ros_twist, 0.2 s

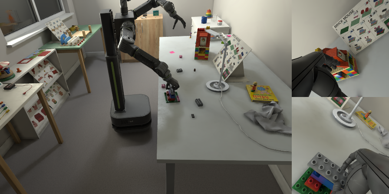R 339 -653 804, -13 13 -98, 99 -6 -13, 16, tips 13 19 90, 14 58 91, 5 38 53, -8 35 47, -18 35 43. L 515 -57 1071, 0 0 -100, -100 0 0, 81, tips 13 10 103, 18 -89 104, 3 -90 105, -11 -90 102, -24 -88 86. Base. Camera 105 -1810 1527, 4 84 -55, 99 -8 -6

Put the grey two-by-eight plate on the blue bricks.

right_twist: {linear: {x: 0.000, y: -0.003, z: 0.009}, angular: {x: 0.00, y: 0.00, z: 0.00}}
right_gripper: {position: 0.001}
right_thumb: {thumb_x: 0.000, thumb_y: 0.000, thumb_z: 0.000}
right_index: {index_x: 0.000, index_y: 0.000, index_z: 0.000}
right_middle: {middle_x: 0.000, middle_y: 0.000, middle_z: 0.000}
right_ring: {ring_x: 0.000, ring_y: 0.000, ring_z: 0.000}
right_little: {little_x: 0.000, little_y: 0.000, little_z: 0.000}
left_twist: {linear: {x: 0.000, y: 0.000, z: 0.000}, angular: {x: 0.00, y: 0.00, z: 0.00}}
left_gripper: {position: 0.081}
left_thumb: {thumb_x: 0.000, thumb_y: 0.000, thumb_z: 0.000}
left_index: {index_x: 0.000, index_y: 0.000, index_z: 0.000}
left_middle: {middle_x: 0.000, middle_y: 0.000, middle_z: 0.000}
left_ring: {ring_x: 0.000, ring_y: 0.000, ring_z: 0.000}
left_little: {little_x: 0.000, little_y: 0.000, little_z: 0.000}
cmd_vel: {linear: {x: 0.000, y: 0.000}, angular: {z: 0.00}}
